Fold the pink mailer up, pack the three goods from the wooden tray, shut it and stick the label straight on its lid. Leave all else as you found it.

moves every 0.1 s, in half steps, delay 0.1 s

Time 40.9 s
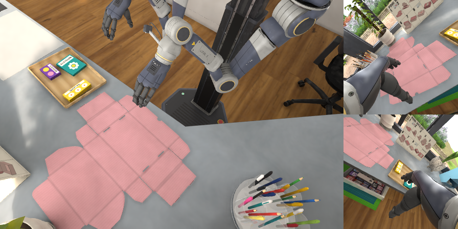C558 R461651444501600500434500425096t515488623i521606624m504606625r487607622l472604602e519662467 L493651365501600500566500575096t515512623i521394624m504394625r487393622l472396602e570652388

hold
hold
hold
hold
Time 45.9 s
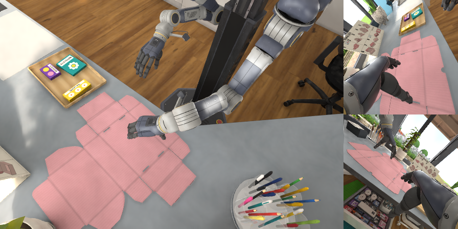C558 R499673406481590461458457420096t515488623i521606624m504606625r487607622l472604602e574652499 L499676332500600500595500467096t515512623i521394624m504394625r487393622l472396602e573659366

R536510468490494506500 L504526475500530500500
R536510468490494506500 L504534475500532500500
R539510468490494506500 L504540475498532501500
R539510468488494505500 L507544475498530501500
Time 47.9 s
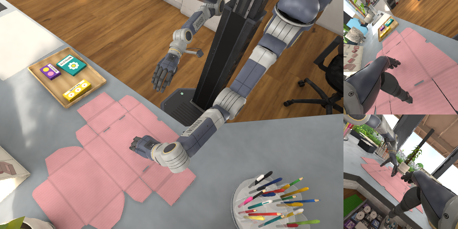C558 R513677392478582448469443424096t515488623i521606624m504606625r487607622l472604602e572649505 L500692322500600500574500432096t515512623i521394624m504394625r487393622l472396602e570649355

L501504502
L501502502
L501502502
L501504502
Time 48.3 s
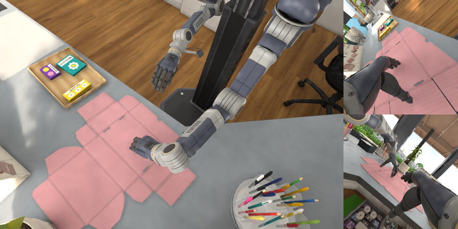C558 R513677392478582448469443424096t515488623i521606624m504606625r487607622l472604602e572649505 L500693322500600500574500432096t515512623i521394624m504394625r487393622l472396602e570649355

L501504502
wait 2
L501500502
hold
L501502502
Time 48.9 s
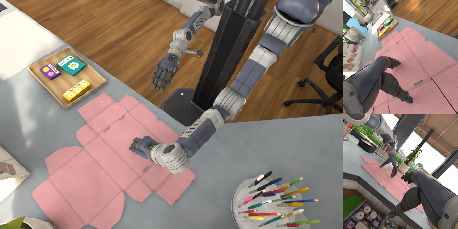C558 R513677392478582448469443424096t515488623i521606624m504606625r487607622l472604602e572649505 L501694322500600500574500432096t515512623i521394624m504394625r487393622l472396602e570649355

L501504502
L501504502
L501504502
hold
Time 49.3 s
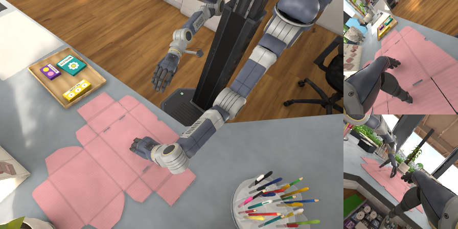C558 R513677392478582448469443424096t515488623i521606624m504606625r487607622l472604602e572649505 L501695322500600500574500432096t515512623i521394624m504394625r487393622l472396602e570649356

L500502503
L498504501
L501504502
L501504502
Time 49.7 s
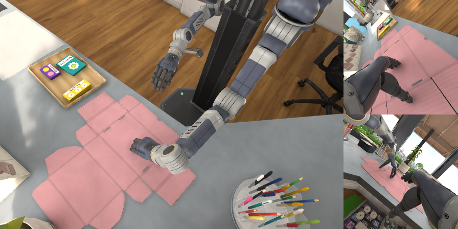C558 R513677392478582448469443424096t515488623i521606624m504606625r487607622l472604602e572649505 L500696322500600500574500432096t515512623i521394624m504394625r487393622l472396602e570649356

hold
hold
hold
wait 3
L501504502500500500500
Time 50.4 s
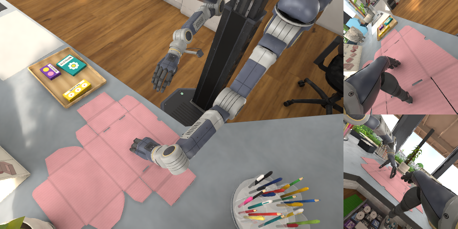C558 R513677392478582448469443424096t515488623i521606624m504606625r487607622l472604602e572649505 L500696322499600501574501432096t515512623i521394624m504394625r487393622l472396602e570649356

hold
L504504505m499500501
L509504508
L515504511
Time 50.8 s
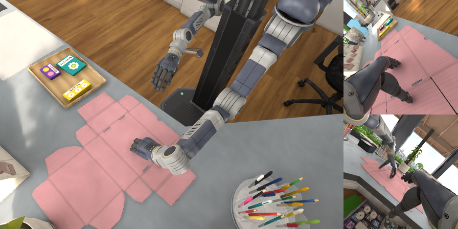C558 R513677392478582448469443424096t515488623i521606624m504606625r487607622l472604602e572649505 L501696323498600501574502432096t515512623i521394624m502393625r487393622l472396602e571650356

L519506515
L523506520
L528504523m502502501
L532506525m503503501
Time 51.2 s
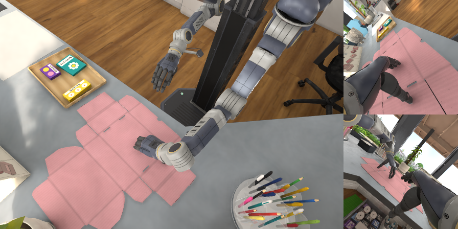C558 R513677392478582448469443424096t515488623i521606624m504606625r487607622l472604602e572649505 L505696326498600501574502433096t515512623i521394624m502391625r487393622l472396602e575655359

L534506526
L535506528m503504500
L536506529m502505500
L535506528t501500500
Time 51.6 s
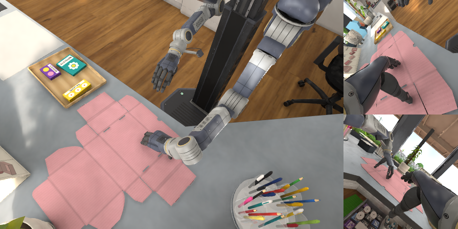C558 R513677393478582448469443424096t515488623i521606624m504606625r487607622l472604602e572649505 L512696331498600501574502433096t514512623i521394624m504393625r487393622l472396602e580661365

L534506526
L531506523
L526506520
L520506517m502503501
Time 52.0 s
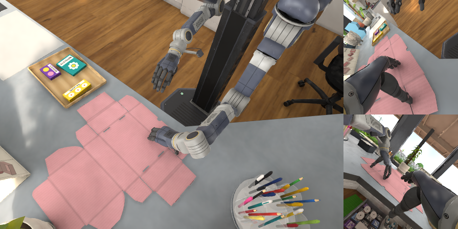C558 R513677393478582448469443424096t515488623i521606624m504606625r487607622l472604602e572649505 L518696336498600501574502433096t515513623i521394624m504394625r487393622l472396602e584665369

L518506514
L514506509m502503502
L509506508m501503502
hold
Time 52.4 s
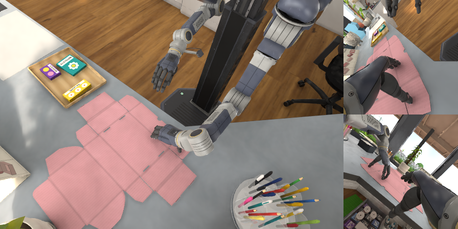C558 R513677392478582448469443424096t515488623i521606624m504606625r487607622l472604602e572649505 L520696337497600501574502433096t515512623i521394624m504393625r487393622l472396602e586666371

L504506505t501500500
hold
hold
L497488497t501499500
L488472489
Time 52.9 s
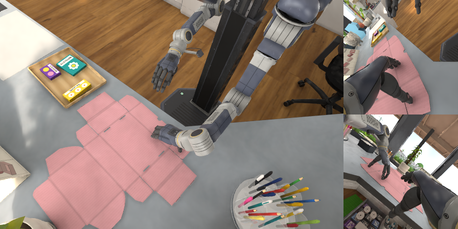C558 R513677392478582448469443424096t515488623i521606624m504606625r487607622l472604602e572649505 L520695336498600501574502433096t516512623i521394624m505396626r487393622l472396602e585666370

L476474479m500500499
L468486472t499501500m499498499
L464492465499500498500
L463496464497500497500
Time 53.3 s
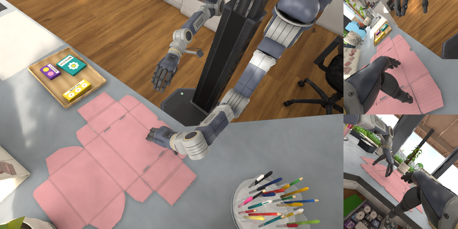C558 R513677392478582448469443424096t515488623i521606624m504606625r487607622l472604602e572649505 L513692331500600501574501432096t515513623i521394624m505395626r487393622l472396602e579660363

L463500464
L465504464499500498500m500499500
L467512462
L471516464
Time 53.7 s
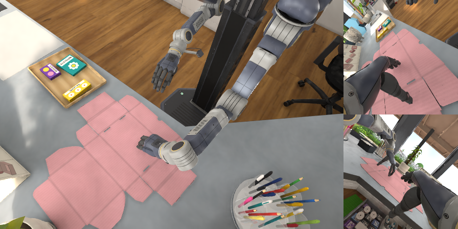C558 R513677392478582448469443424096t515488623i521606624m504606625r487607622l472604602e572649505 L505693322502600500573499432096t515512623i521394624m504394626r487393622l472396602e572651356

L485510476
hold
L501498502
hold
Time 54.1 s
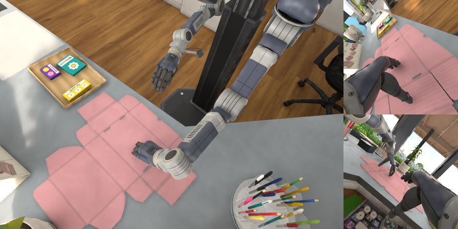C558 R513677392478582448469443424096t515488623i521606624m504606625r487607622l472604602e572649505 L503695319501600500574499432096t515512623i521394624m504394626r487393622l472396602e570647353

hold
Lt500503499i500496498m500498499
Lt500511495i500486493m500492495r500495498l500498499
Lt500518490i500481489m500486491r500489494l499493495
Lt501520485i500480486m500484488r500481487l498485488
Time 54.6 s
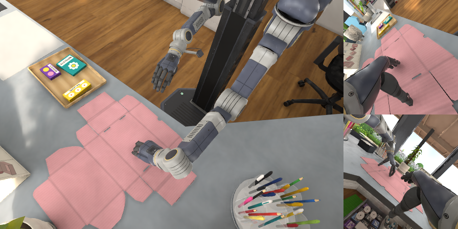C558 R513677392478582448469443424096t515488623i521606624m504606625r487607622l472604602e572649505 L503695319501600500574499432096t515523618i521385620m504386621r487388619l472394601e570647353

Li500485487m500485488l498484485
Lt501507493m500489491
Lt498502497i500496495r500493494
Lt499501499
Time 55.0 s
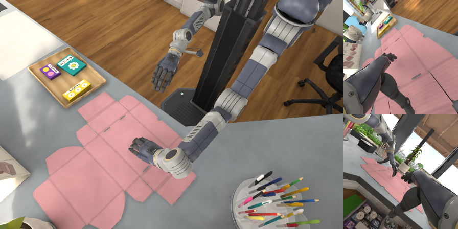C558 R513677392478582448469443424096t515488623i521606624m504606625r487607622l472604602e572649505 L503695319501600500574499432096t516536607i521371608m504370609r487372608l470380589e570647353

Ll499497496
L497504497495500504500
L495508494492500509500
L495508494491500511500l499497496
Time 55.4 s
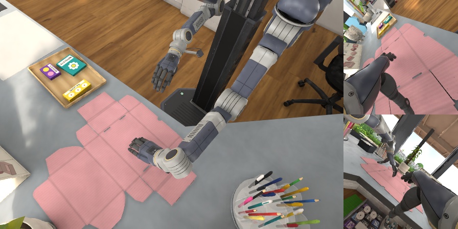C558 R513677392478582448469443424096t515488623i521606624m504606625r487607622l472604602e572649505 L502696318498600497574500432096t515536607i521370607m504370608r487369605l470379589e571648354

L496508495491500511500
L496508495491500511500
L497510497491500511500l499497496
L496510495489500512500
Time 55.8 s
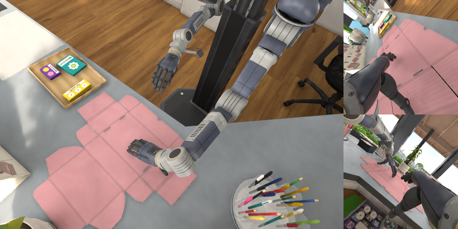C558 R513677392478582448469443424096t515488623i521606624m504606625r487607622l472604602e572649505 L501698316489599489573501432096t515536606i521370607m504370608r487369605l470379588e573652356

L496508495489500509500
L497504497494500505500l499497496
hold
hold
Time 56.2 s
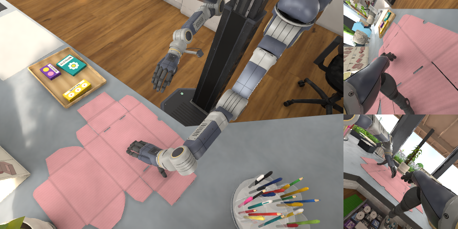C558 R513677392478582448469443424096t515488623i521606624m504606625r487607622l472604602e572649505 L500699315485598485573501432096t515536606i521370607m504370608r487369605l470377586e575654358

Ll499497496
hold
L501500502
L501502502
L501504502
L500504503l500498497
L500504503
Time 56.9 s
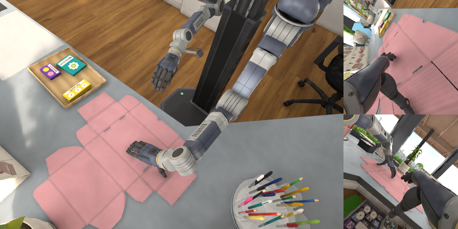C558 R513677392478582448469443424096t515488623i521606624m504606625r487607622l472604602e572649505 L500700315485598485573501432096t515536606i521370607m504370608r487369605l470377586e575654358

hold
L501504502
hold
hold
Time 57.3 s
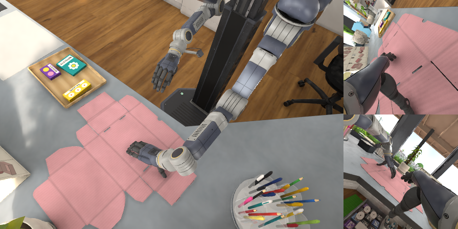C558 R513677393478582447469443424096t515488623i521606624m504606625r487607622l472604602e572649505 L500701315485598485573501432096t515537606i521370607m504370608r487369605l470377586e575654358

hold
L504504505
L507504505
L509504508t501499500i501501501
L512504511
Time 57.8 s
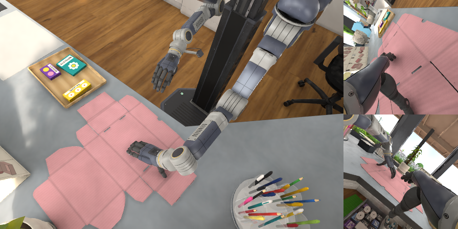C558 R513677392478582448469443424096t515488623i521606624m504606625r487607622l472604602e572649505 L501701316485598485573501432096t513537606i520370606m504369608r487369605l470377586e575655359

L516504512t503499500
L518506514
L518506514i502502502
L518506514t503500501
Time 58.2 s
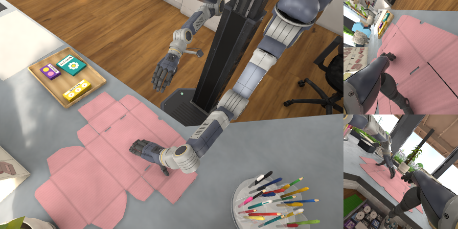C558 R513677393478582447469443424096t515488623i521606624m504606625r487607622l472604602e572649505 L503701318485598485573501432096t514536605i520369607m504369608r487369605l470377586e578658361

L514506509i503502501
Li503502501
Lt503499501
hold
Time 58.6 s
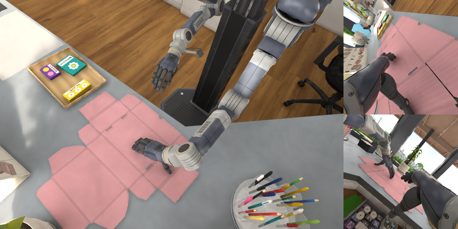C558 R513677393478582448469443424096t515488623i521606624m504606625r487607622l472604602e572649505 L505701319485598485573501432096t514537606i521370606m504369608r487369605l470377586e579659362

L504506502500500500500t504499501i502502502m500501501
L504508502494500505500
L505510503488500511500i502503502
L505512503491500508500
hold
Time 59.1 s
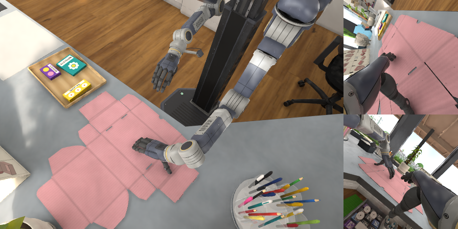C558 R513677393478582447469443424096t515488623i521606624m504606625r487607622l472604602e572649505 L505701319479596479573501432096t515537606i521369606m504370608r487369605l470377586e581662365

L505514503
L508514506i503504503
L514514509t504498502
L516514512
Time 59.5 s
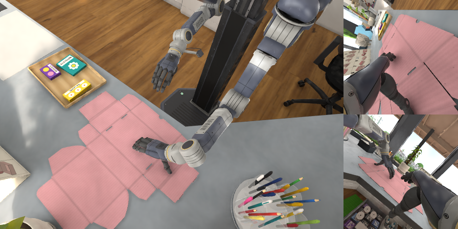C558 R513677393478582448469443424096t515488623i521606624m504606625r487607622l472604602e572649505 L505701319479595479573501432096t514537606i520369606m504370608r487369605l470377586e582662365

L520514514
L522516516i504505504m501500500
L523516517t506498502
L523516517
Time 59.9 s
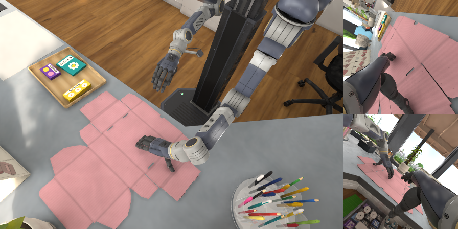C558 R513677393478582447469443424096t515488623i521606624m504606625r487607622l472604602e572649505 L508701321479595479573501432096t513537606i520369606m504369608r487369605l470377586e584665368

L516516512t507498502
hold
L508516506t508498502i505506505
hold
Lt509498502
Ri499500500m500493500r500499500 L507516505i506507505
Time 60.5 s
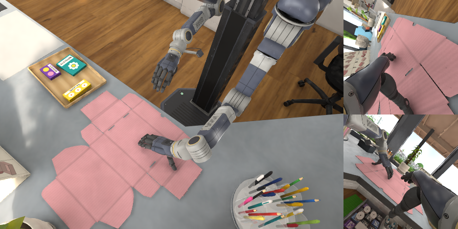C558 R513677393478582447469443424096t515488623i521606624m504606625r487607622l472604602e572649505 L510701322479595479573502432096t513537606i520369607m504370608r487369605l470377586e585665369

Ri497500500m500467494r500480501l501492504
Ri495500500m501445473r501448487l503463506
Ri495500500m502449457r502437457l507439486 Lt509497502
Rm502472461r502458447l506447460 Lt509497501
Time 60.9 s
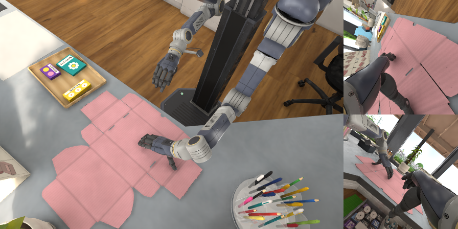C558 R513677393478582447469443424073t515488623i516605624m505547591r489544594l476551600e572649505 L510701322479595479573502432096t515537606i521369607m504370608r487369605l470377586e585665369

Rm501492478r502486461l505474456 Li506508505
Rm500498492r501499487
Rm500500495r500500498 Lt508498501
Rr500500498
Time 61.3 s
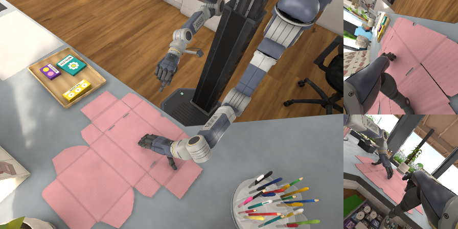C558 R513677393478582447469443424072t515488623i515605624m506543576r490539569l479539563e572649505 L510701322479595479573501432096t516536606i521369606m504370608r487369605l470377586e585665369

Rr500501497l500500498
Rr500500498 Lt507499500
Rr500500499l500500498e488504508 L507516505i505509505
Rr500500499l500500498e478508514
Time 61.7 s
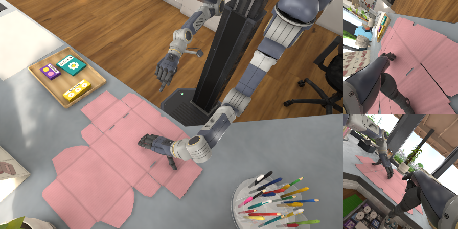C558 R513677393478582447469443424072t515488623i515605624m506544575r490540567l479539562e571649506 L510701322479595479573502432096t516536606i521370606m504370608r487369605l470377586e585665369

Re475510514 Lt506499500
Re477510513
R497502497502500499500t500505502i500489502e480512504 Lt505499500
R488510486507504496500t500512501i500483498
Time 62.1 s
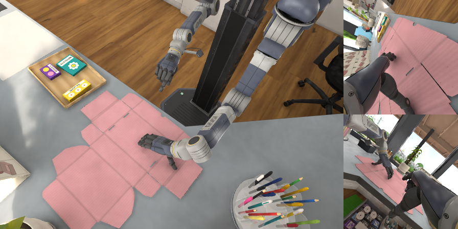C558 R513678392479583448468444423066t515490624i515599625m506544575r490540566l479539560e566652508 L510701323479596479573502432096t516537605i522370606m504370608r487369605l470377585e585665369

R480518475513508494500i500484496 Li504509506
R476522470516508491500t500511499i500488488 L508514503t504499500
R473524473516508491500t500510494i501489485
R472524474516508491500t500512487i500496492e483538438 L507516505
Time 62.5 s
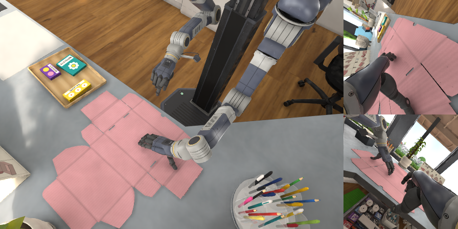C558 R508683387481589459460455420043t515504623i515581613m506544575r490540566l479539560e569658493 L510701323479596480573502432096t516537605i522370606m504370608r487369605l470376585e585665369

R471524473516508491500t501511484i501497494e461544446 Lt503500500i504509506
R471524473516508491500t499504491i500498498e446544454 L505514503
R471524473516508491500t500503495i500499499
R472524474516508491500t499505499i500496498m500500498r500500499l500500499 L505514503499500498500
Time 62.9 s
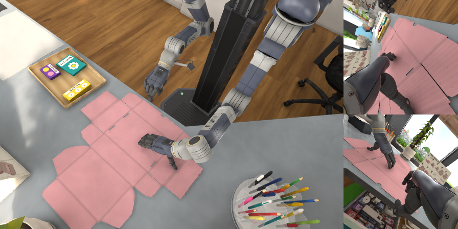C558 R501688381485595472453468418031t515514609i516578608m506544575r490540566l479539560e558668482 L510701323478596480573502432096t516537605i522371607m504370608r487369605l470376585e585665369

R474520480515508492500t500502499i500501500m500500499r500501500 Lt503499500
R485510489t501506498i501495498m500500498r500500499l500500499
Rt501500498i500501500m500500501r500500501 Li503508506
R503500500500500500500
